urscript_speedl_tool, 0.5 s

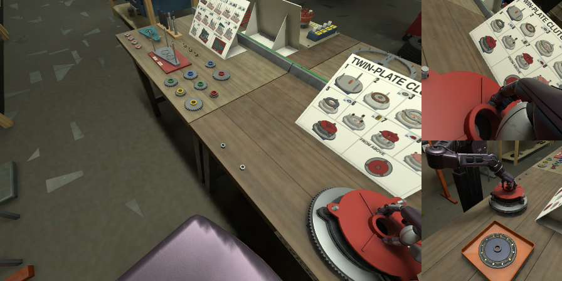R 415 452 67, -3 100 2, 39 -1 92, 47, tips 12 8 105, 19 68 106, 5 67 105, -9 36 47, -18 35 43. Base. Head 50 55. Camera 1427, 0 82 58, 100 0 0

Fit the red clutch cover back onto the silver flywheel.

speedl(in_tool([-0.001, -0.001, 0.009, 0.00, 0.00, 0.00]), a=5)
rq_move(91)
set_thumb([-0.004, -0.071, 0.014])
set_index([0.005, 0.041, 0.006])
set_middle([-0.003, 0.038, 0.008])
set_ring([0.000, 0.000, 0.000])
set_little([0.000, 0.000, 0.000])
set_base([0.000, 0.000, 0.000])
set_head([0.00, 0.00])
